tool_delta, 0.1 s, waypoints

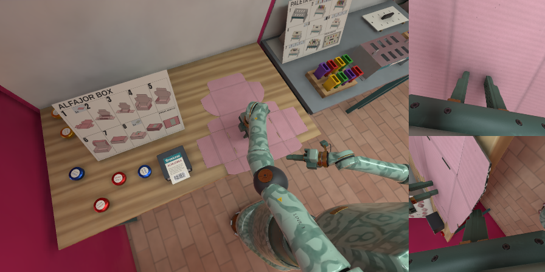R 428 828 219, -73 65 22, 62 76 -18, 0. L 221 821 338, 0 100 0, 35 0 -94, 30. Base. Camera 1636, 3 93 36, 100 -3 0

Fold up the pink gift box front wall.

R507434511493494495501 L499501507500501500499 B500500500
